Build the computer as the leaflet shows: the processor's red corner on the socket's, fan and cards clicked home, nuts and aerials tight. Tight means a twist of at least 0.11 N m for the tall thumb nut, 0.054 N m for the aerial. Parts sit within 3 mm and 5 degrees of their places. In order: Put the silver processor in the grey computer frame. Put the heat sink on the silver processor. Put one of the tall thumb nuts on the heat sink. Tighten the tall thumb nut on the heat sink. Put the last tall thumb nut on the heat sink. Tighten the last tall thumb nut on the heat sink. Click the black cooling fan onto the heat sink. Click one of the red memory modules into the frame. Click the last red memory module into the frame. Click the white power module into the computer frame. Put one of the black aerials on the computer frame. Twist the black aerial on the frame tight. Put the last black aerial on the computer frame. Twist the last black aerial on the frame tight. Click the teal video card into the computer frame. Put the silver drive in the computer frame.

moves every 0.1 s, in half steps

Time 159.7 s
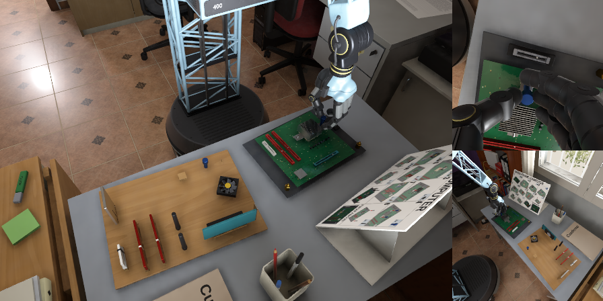C552 R577680426501600499570499428013t500480676i530498673m500517678r470523682e542513476

R496498494502490502500i500502500r500501500
R498496496502490502500t500500499m500500499r500502500
R498494498500490502500t500498500i500503501m500502500r500504500
R498494500500494500500t500494500i500511502m500507500r500505499
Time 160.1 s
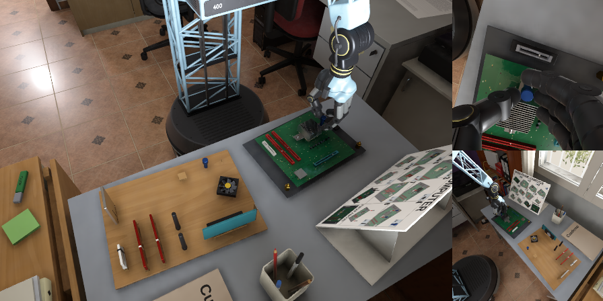C552 R576680425500600500575500433017t500478676i530500673m500519678r470525682e541513476

Rt500492500i500518504m500507501r500503498
Rt500495500i500518504m500504500r500500497
Rt500499500i500513503r500498498
Rt500502500i500502502m500498500r500493498
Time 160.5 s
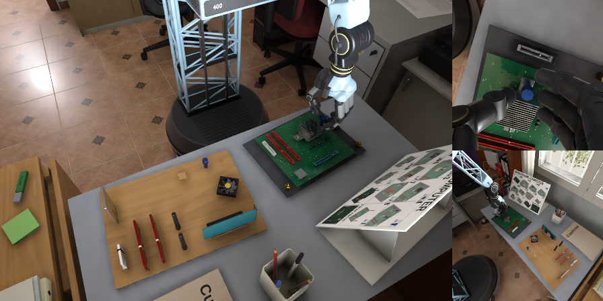C552 R576679425500600500575500434029t500472676i530518677m500524678r470526679e540512476

Rt500505500i500497501m500495500r500492499
R500502500t500505500
R500504500t500505500i500494500m500495500r500494500
Rt500505500i500494500m500495500r500495500
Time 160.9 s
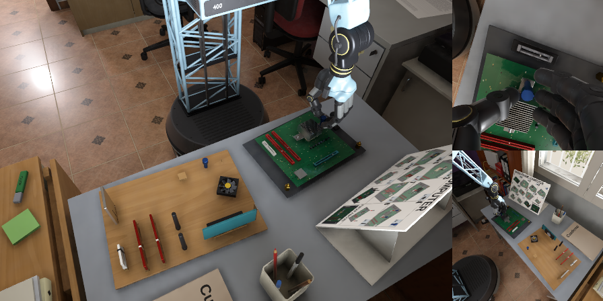C552 R576680425500600500575500434019t500477676i530516678m500519678r470518678e540513475

Rt500505500i500494500m500495500r500495500
R500500502t500502500i500494500m500499500r500494500
R500502502t500499500i500494500m500501500r500495500
Rr500494500
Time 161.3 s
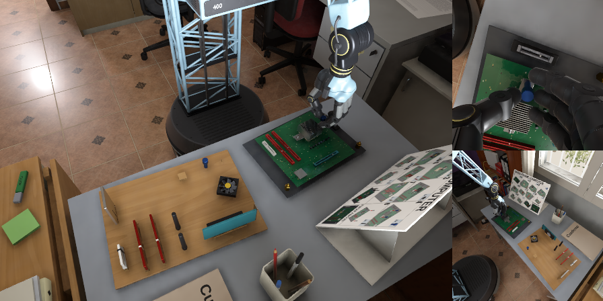C552 R576680425500600500575500434015t500479676i530510679m500518679r470512678e541513475

R500502500t500504499i500498499m500497499r500498499
Rt500514495i500495497m500492497r500495497
Rt500522490i500491495m500487495r500491495
Rt500524489i500490495m500485495r500491496
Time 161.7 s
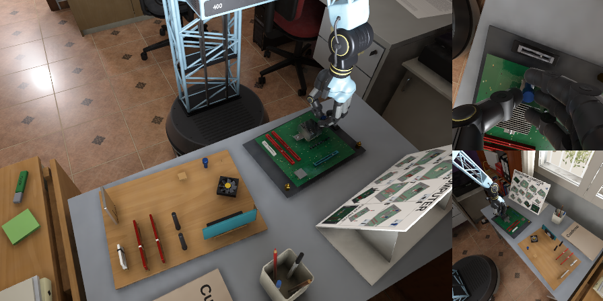C552 R576680426500600500575500434012t500483675i530503676m500518678r470505676e541513475

Rm500484494r500493497
R504500498500504500500m500483494
R504500496500510500500t500520491
R504500496500522500500m500482493
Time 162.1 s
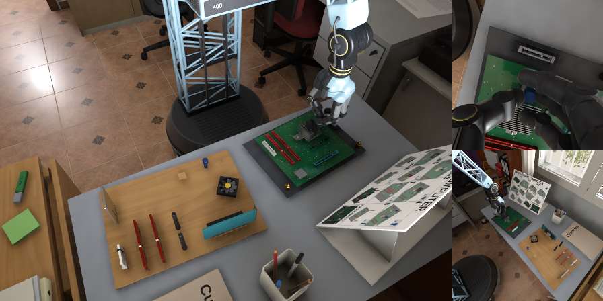C552 R576680426500600500573500432012t500484675i530496673m500519679r470499673e541513475

R504498496500532500500
R504500496500540500500
R504500496500544500500
R504500496500544500500
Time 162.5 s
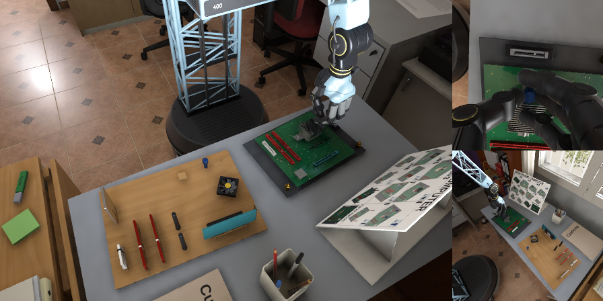C552 R576680426500600500554500416011t500484675i530496672m500519678r470498673e544513477

R504498496500544500500
R502498496498546500500
R502500494498546500500
R502500494500546500500
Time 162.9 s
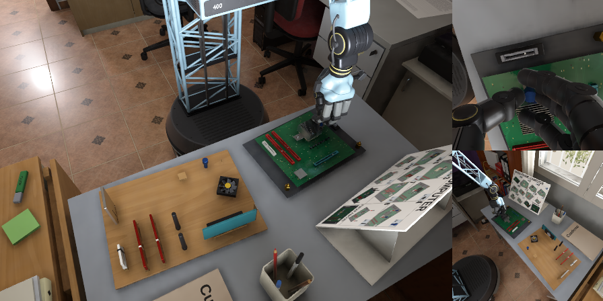C552 R576680426500600500529500404011t500484675i530496672m500519678r470498673e547513480

R504500494500546500500
R506498494500544500500t500519491m500481493
R504498494498540500500
R502500494498530500500
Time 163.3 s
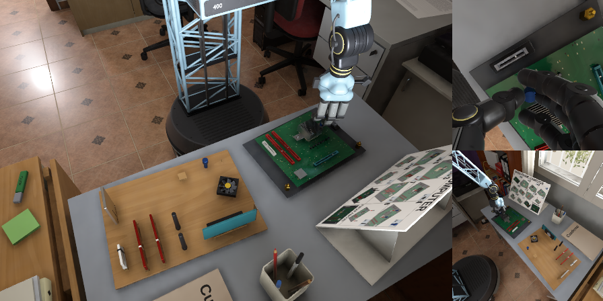C552 R576680426500600501495501400011t500484675i530496672m500519679r470498673e551514483

R502500494498520500500
R502500494500512500500
hold
hold
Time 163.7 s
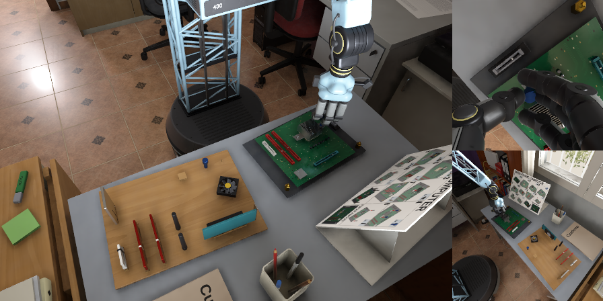C552 R577680426500600500486500401012t500484675i530496672m500520679r470498673e552514484

hold
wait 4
R500500494500504500500
R500498494500508500500
R500498494500510500500
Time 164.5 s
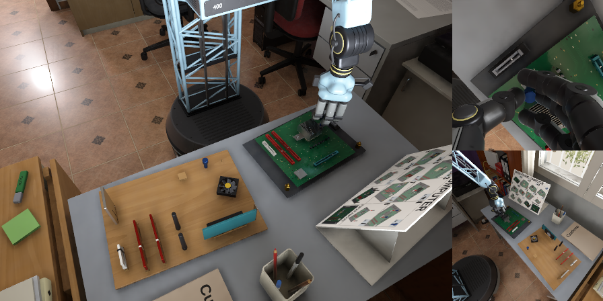C552 R577680426500600501484501401012t500484675i530496672m500520679r470498673e553514484

R498500494498510500500
R498500494498510500500
R498500494500510500500
R498500494500508500500
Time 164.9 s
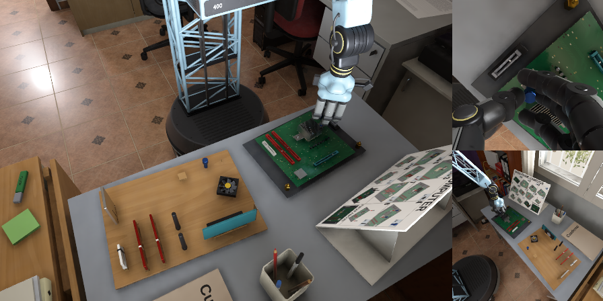C552 R577680426500600500477500403012t500484675i530496672m500520679r470498673e553514485

R498500494500506500500
hold
R496500494500504500500i500499500m500479492
R496500494500504500500
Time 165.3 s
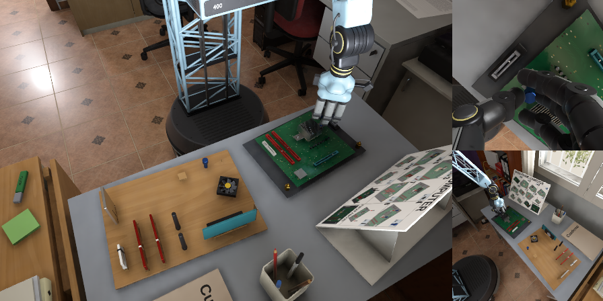C552 R577680426500600500474500403011t500484675i530496672m500520679r470498673e554514485

R496500494500504500500
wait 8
Rt500510496m500488496
R496498494t500501500m500499500
Rt500499500i500501500m500501500r500501500
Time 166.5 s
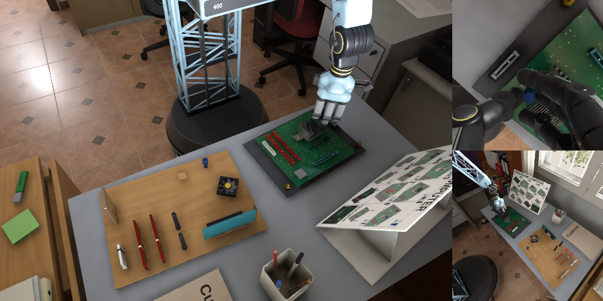C552 R577680426500600500473500404013t500483675i530495672m500520679r470498673e554514485

R496498496500502500500
R498500496t500501499i500502500m500501500r500502500
Rt500501499i500502500m500502500r500502500
Rt500498499i500505501m500505500r500505501
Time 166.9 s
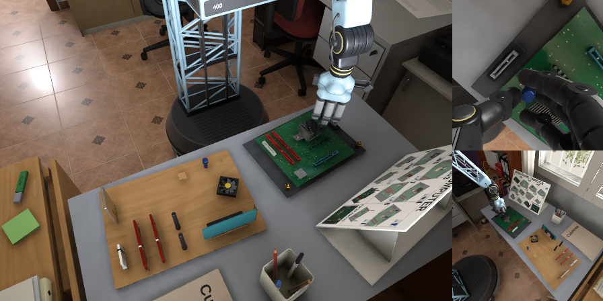C552 R577680425500600500472500404017t500480676i530497672m500521679r470500673e554514485

Rt500492499i500516503m500507499r500516503
Rt500489499i500523504m500506499r500520504
Rt500491500i500520504m500503500r500517504
Rt500497501i500513503m500501500r500511502
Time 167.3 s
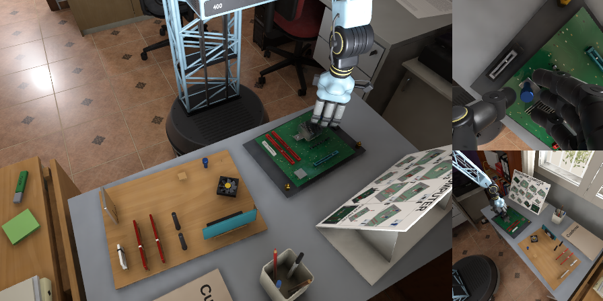C552 R576680425500600500472500404033t500471675i530517676m500527678r470518677e554514484

Rt500501501i500507501m500498500
R500498502t500503501i500504501m500497500r500503501
R500496502
R500492500
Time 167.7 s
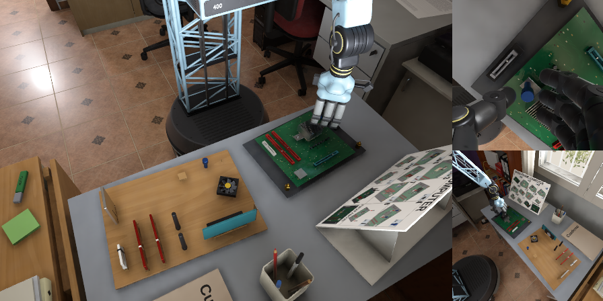C552 R576680425500600500472500404030t500472676i530524678m500526678r470524678e554514485

R500486500
R500480500500498500500
R500476500500492500500
R500480498500490500500
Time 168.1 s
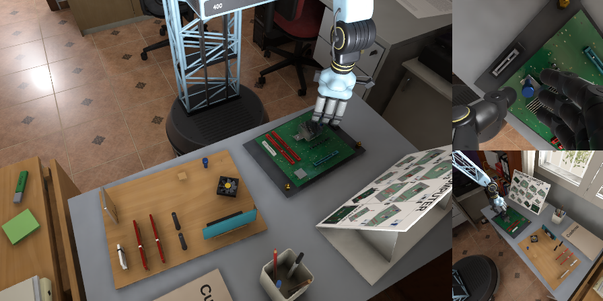C552 R576677425500600500473500404028t500473676i530524678m500525678r470524678e552512487

hold
R498498500500498500500
hold
hold
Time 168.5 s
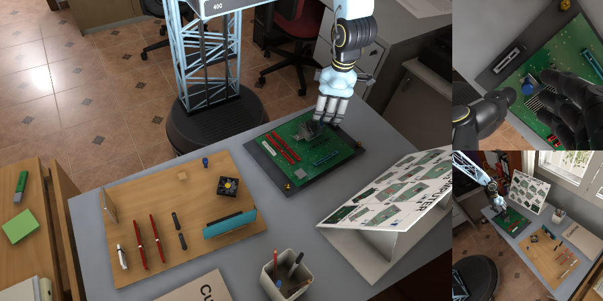C552 R576675425500600500477500403028t500473676i530524678m500525678r470524678e551511487

Rt500498501i500504501m500502501r500504501
Rt500483505i500524505m500517504r500524505
Rt500460506i500561500m500540505r500561500
Rt500445501i500585483m500553501r500585483
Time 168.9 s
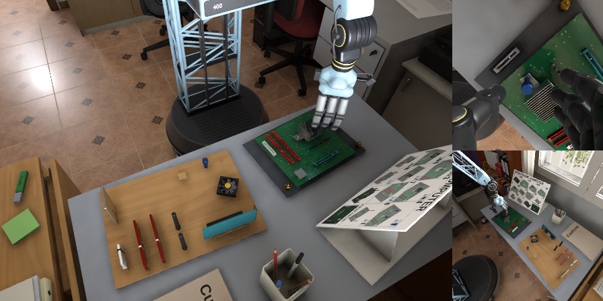C552 R576675425500600500477500403080t500449682i530567683m500553684r470567683e551511487

Rt500452495i500572475m500547495r500572474
Rt500470494m500528494
Rt500484495i500515488
Rt500491497i500506495r500506495
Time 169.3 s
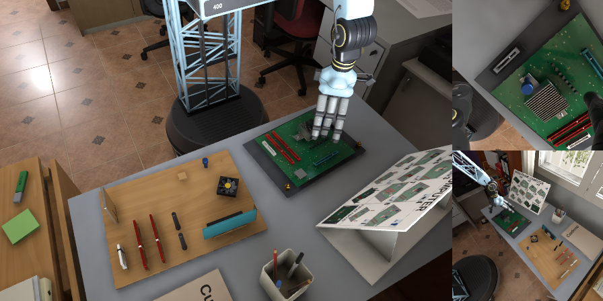C552 R576675425500600500477500403152t500410677i530622659m500589678r470623658e552511487

Rt500495498
R500500500500498500500t500501499m500498500
R500500500500494500500t500506500m500494500
R500498500500488500500t500509500m500491500
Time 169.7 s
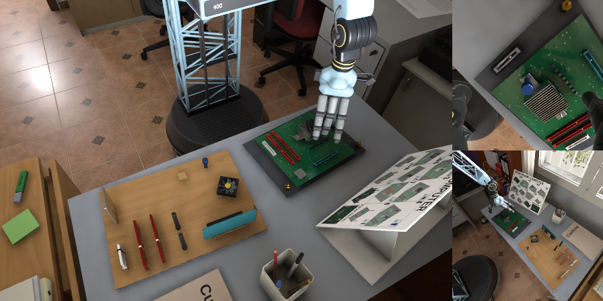C552 R576675425500600500480500402149t500412676i530625657m500585679r470625657e551511487

R500498500500480500500t500510499m500490499
R500500500500474500500t500510499m500490499
R502500502500472500500t500508499m500490499
R500500500500470500500t500507500m500490500
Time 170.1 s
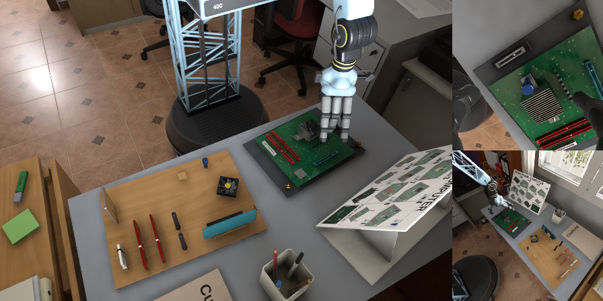C552 R577675425500600500498500400124t500424676i530625657m500571678r470625657e550511485

R500498500500470500500t500506500m500490500
R500500500500470500500t500507500m500489500
R500500500500470500500t500508500m500489500
R500500500500470500500t500508500m500489500
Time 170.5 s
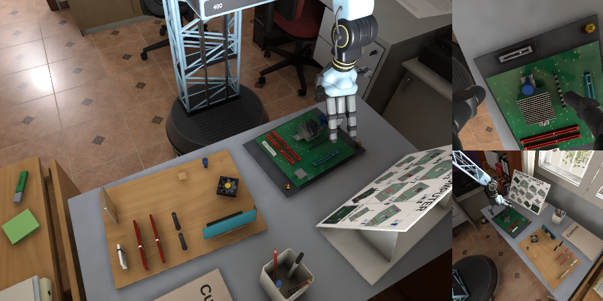C552 R577675425500600500520500402103t500432676i530625657m500558678r470625657e547510484

R500500498500470500500t500508500m500489500
R500500500500470500500t500508500m500489500
R500500500500470500500t500509500m500489501
R500498500500470500500t500509500m500488501
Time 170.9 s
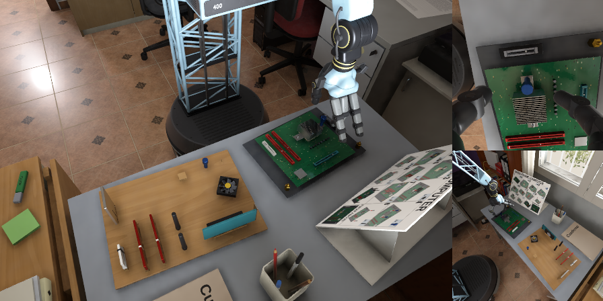C552 R577675425500600500541500409080t500441676i530625657m500545678r470625657e545510482

R500498502500470500500t500510500m500488500
R498500500500470500500t500509500m500488500
R498500500500468500500t500509500m500489500
R500500500500470500500t500510500m500489500
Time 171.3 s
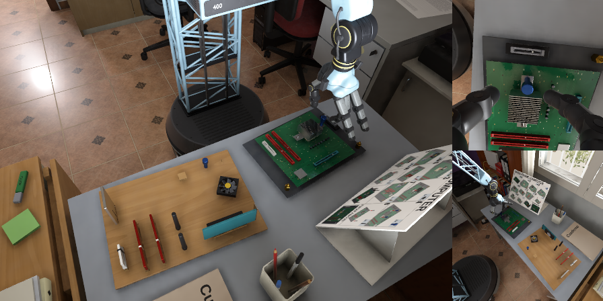C552 R576675425500600500560500420056t500451676i530625657m500530679r470625657e542510480

R500500500500470500500t500511500m500494500
R500504500500470500500t500512500m500496500
R500506500500470500500t500512500
R500506500502470500500t500512500
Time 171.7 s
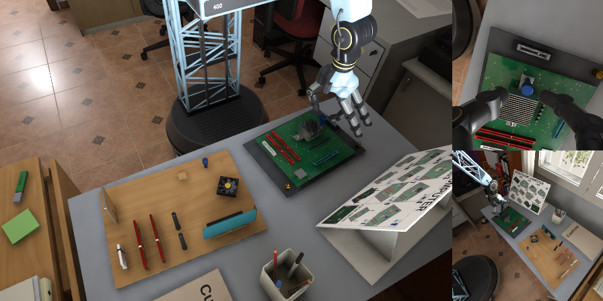C552 R577676425500600500576500435037t500464676i530625657m500525678r470625657e540510478

R498506500502470500500t500502499m500496499
R498506500500470500500t500508497i500497502m500485495r500496504
R498506502500472500500t500503500i500499500m500500499r500499500
R500504502500476500500t500504500i500501499m500505501
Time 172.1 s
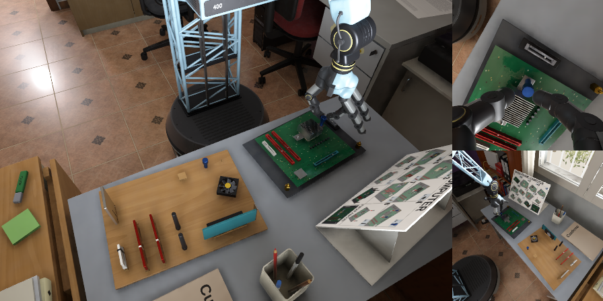C552 R576677425500600500587500450023t500471675i530623659m500517676r470623659e537511475

R500504500500482500500t500503501r500502498
R500504498500490500500t500504499i500498502m500493498r500499501
Rt500500501i500500501m500501500r500501500
Rt500500501
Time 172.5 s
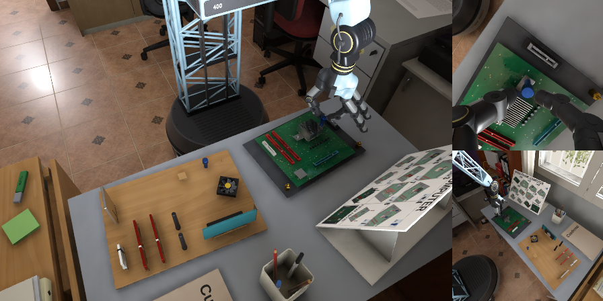C552 R576678425500600500591500458024t500473676i530625657m500521677r470625657e537511474

hold
Rt500501500
R500502500500504498500i500501499
R500508500500514500500
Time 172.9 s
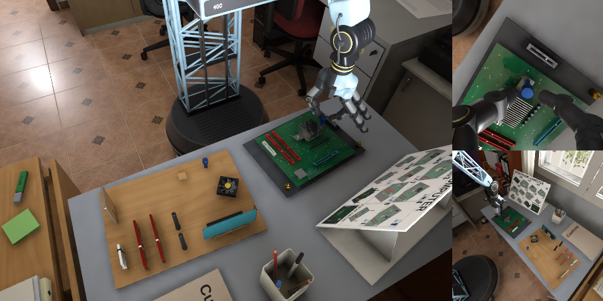C552 R576678425500600500590500456028t500473676i530623658m500524677r470625657e537511474

R500512502500520500500
R500516502500518500500
R498514500500512500500
R498512500500506500500
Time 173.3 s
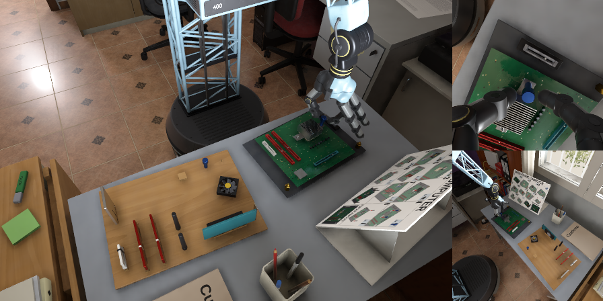C552 R576681425500600500584500446028t500473676i530623658m500524677r470625657e539513474

R500508500
R500504500
hold
hold
hold
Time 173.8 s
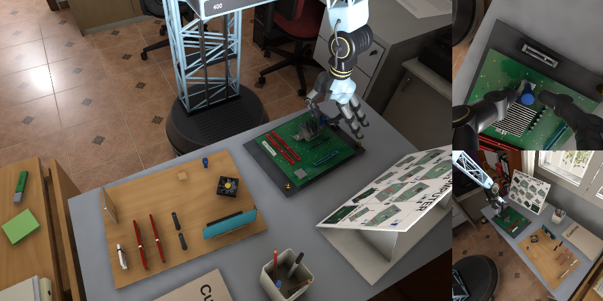C552 R576682425500600500584500446028t500473676i530623658m500524677r470625657e539514473

Rt500504500m500498501
Rt500507500m500495501
Rt500510500m500491500
Rt500505500m500494500
Rm500494500
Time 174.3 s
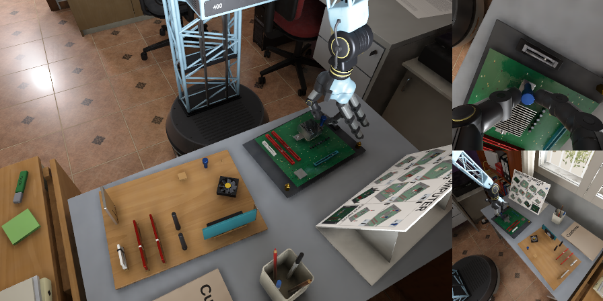C552 R576682425500600500584500446015t500480676i530623658m500518679r470625657e539514473

Rt500508497i500500499m500488495r500499501
Rt500517493i500497503m500475488r500495504
Rt500525488i500494505m500464480r500491507
Ri500492506r500492506
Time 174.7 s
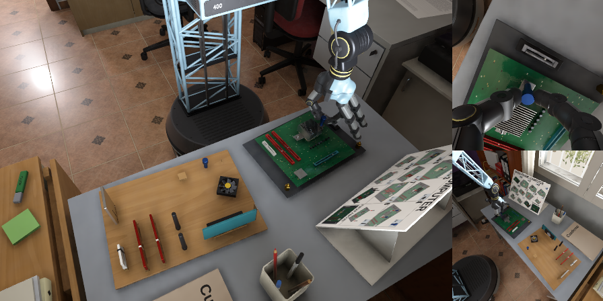C552 R576682425500600500584500446011t500482676i530618663m500516678r470618663e540514473

Rt500525488i500492506r500492506
Ri500492506m500464481r500492505
Ri500492505r500492505
Ri500495503r500492505
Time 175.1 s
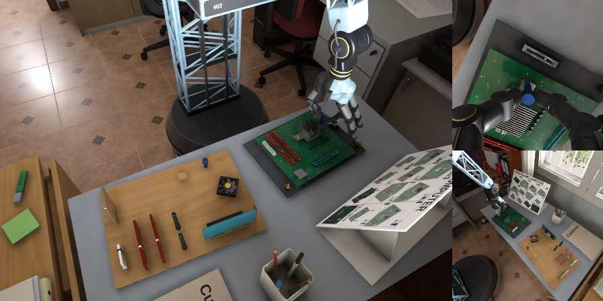C552 R576682425500600500584500446011t500482675i530607671m500516678r470608669e539514473

Rr500492505
Ri500496502r500492505
Ri500495503r500491504
Ri500495503r500493503
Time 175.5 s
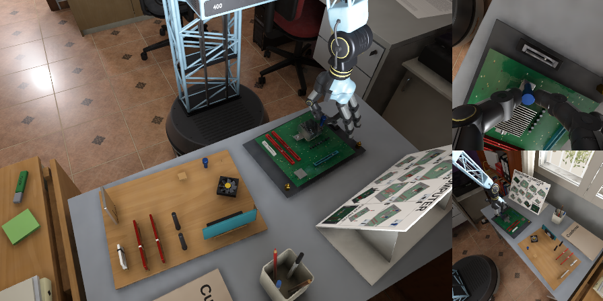C552 R576682425500600500584500446011t500482675i530603673m500516678r470598675e539514473

Ri500496502r500495502
hold
hold
Ri500498501
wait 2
R500498500500506500500
R500498500500514500500
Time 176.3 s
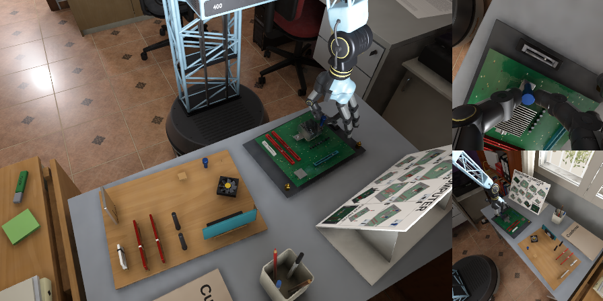C552 R576682425500600500583500445011t500482675i530598675m500516678r470595676e540514473

R500496500500522500500
R500498500500526500500e516498514
R500498498500530500500
R500498498500532500500
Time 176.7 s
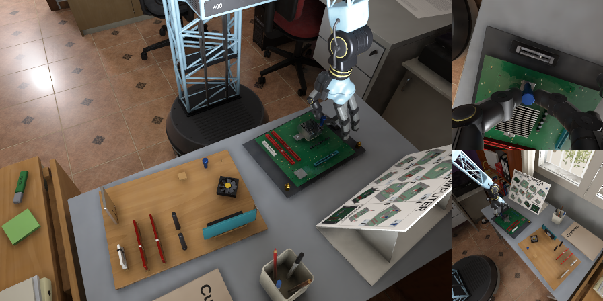C552 R576682425500600500572500431011t500482675i530598675m500516678r470595676e542514475

R500498500500532500500
R500498500500530500500
R500498500500526500500
R500496500500522500500
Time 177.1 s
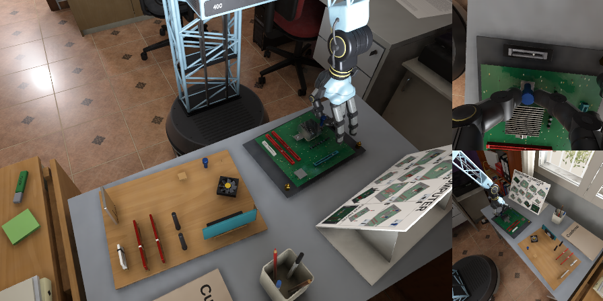C552 R576682425501600500556500417011t500482675i530598675m500516678r470595676e544514477

R500498500500518502500
R500498500500516502500
R500498500500512500500
R500498500500508500500
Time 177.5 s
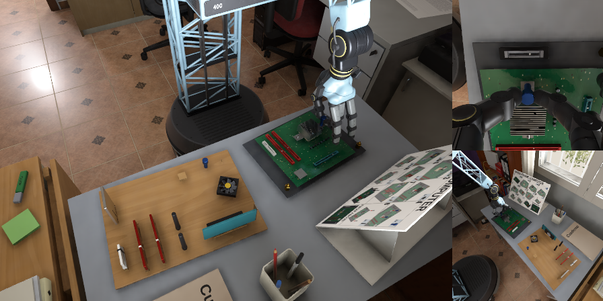C552 R576682425500600500547500412011t500482675i530598675m500516678r470595676e546514478

hold
hold
R500498500500502500500
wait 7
Rt500514494i500499500m500479491
R500498500500500500500t500501500i500499500m500498500
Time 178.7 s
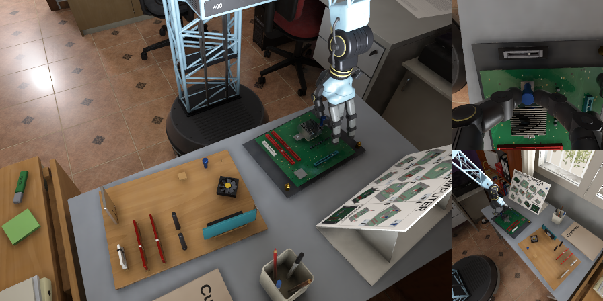C552 R576682425500600500546500411011t500482676i530597675m500516678r470595676e546514478

R500496500t500499500i500501500m500501500
R500494500i500501500
R500488500t500500499m500500499
R500476498t500500499m500500499
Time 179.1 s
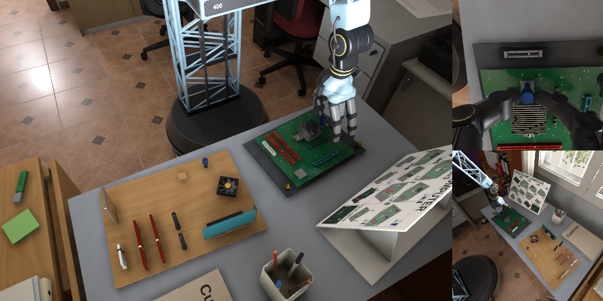C552 R577681425500600500546500411016t500479676i530598675m500518678r470595676e546513479

R490460496500498500500t500496499m500504499
R478450491500492500500t500492500i500513492m500508500r500514493
R454458481500486500500t500493500i500519488m500507500r500517491
R435470473502482500500t500496500i500520487r500516490
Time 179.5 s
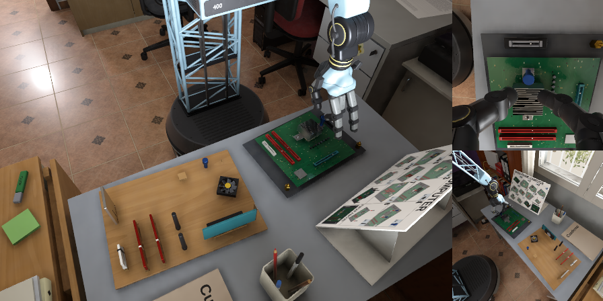C552 R572672423500600499551499414028t500473676i530609669m500525678r470606671e540508481

R423482470502478500500t500499500i500514490m500501500r500516489
R423488470500474500500i500508493r500513490
R425496474500472500500i500504496r500509493
R427500474500470500500i500504496r500503497
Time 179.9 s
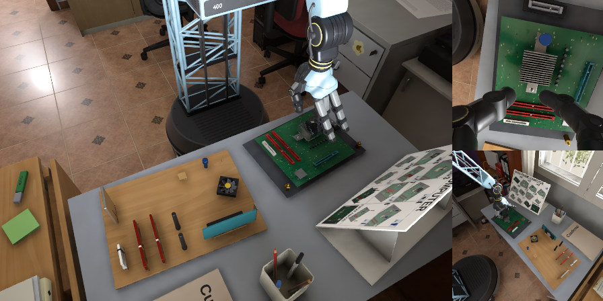C552 R557669418500600500565500424030t500472676i530620661m500526678r470621660e528505477

R429500472500468500500i500505496r500505496
R431500472500466502500
R431502472500466502500i500504496r500502498
R431504472500468500500
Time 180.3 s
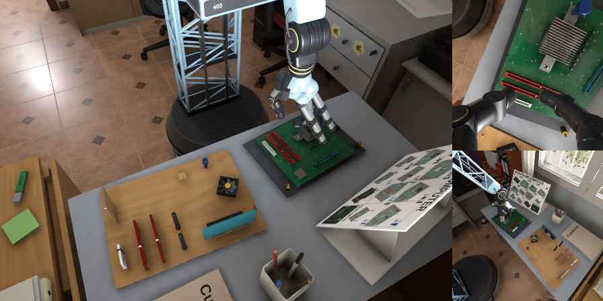C552 R542670412500600500581500442030t500472676i530624658m500526678r470625657e517505472

R429502472500468500500i500501499
R429502474500468500500
R431502474500468500500
R431504474500468500500
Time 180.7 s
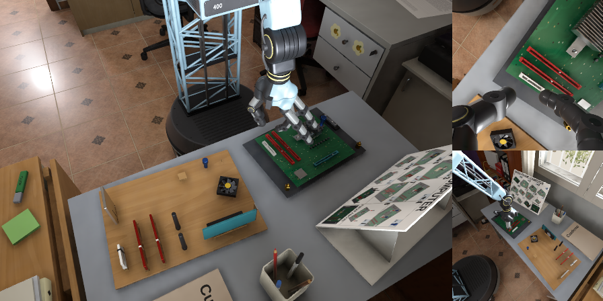C552 R530670407500600500591500459030t500472676i530625656m500526678r470624657e505506468

R431504474500466500500
R433504476500466500500
R433504474500468500500
R433502474500468500500
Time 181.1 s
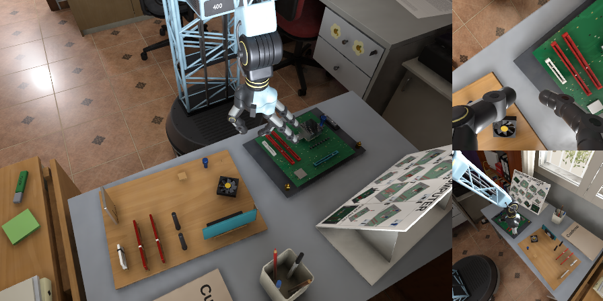C552 R514671401500600500599500485030t500472676i530625656m500526678r470624657e494507465

R431502474500468500500
R431502474500468500500
R429502472500468500500
R431504472500468500500
